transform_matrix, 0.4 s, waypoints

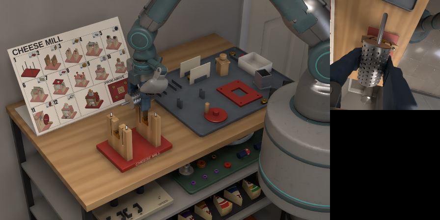R 412 350 177, 0 -1 -100, -100 -7 0, 51. Base. Camera -759 1073 1165, 67 -46 -59, -56 -83 1
matrix: 0.066 -0.998 0.002 0.412 -0.998 -0.066 -0.009 0.350 0.009 -0.001 -1.000 0.177; gripper: 0.051
base: 0.000 0.000 0.000

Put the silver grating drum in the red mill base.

matrix: 0.067 -0.998 0.002 0.410 -0.998 -0.067 -0.004 0.375 0.004 -0.002 -1.000 0.138; gripper: 0.042
